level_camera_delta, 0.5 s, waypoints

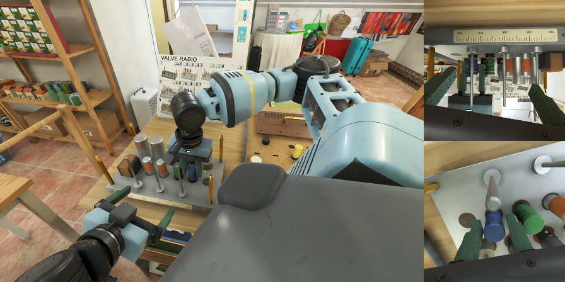R -60 413 350, -2 100 0, -98 -2 21, 37. L -150 377 227, 21 45 87, -92 -20 33, 110. Base. Head -55 40. Camera 1331, 0 64 77, 100 0 0

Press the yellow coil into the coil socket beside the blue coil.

R507399503500500500500 L500500500 B500500500 E500500
